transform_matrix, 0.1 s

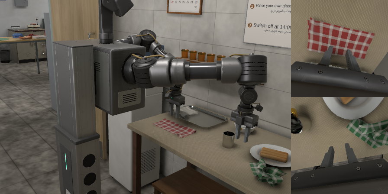R 467 -466 121, 0 0 -100, -1 -100 0, 32. L 494 -11 85, 0 0 -100, 1 100 0, 38. Base. Camera -636 -1086 689, 61 73 -31, 77 -64 2
right matrix: 1.000 -0.011 0.000 0.467 -0.011 -1.000 0.000 -0.466 0.000 0.000 -1.000 0.121; gripper: 0.032
left matrix: -1.000 0.008 -0.001 0.494 0.008 1.000 -0.003 -0.011 0.001 -0.003 -1.000 0.085; gripper: 0.038
base: 0.000 0.000 0.000

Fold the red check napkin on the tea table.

left matrix: -1.000 0.008 -0.001 0.494 0.008 1.000 -0.003 -0.011 0.001 -0.003 -1.000 0.067
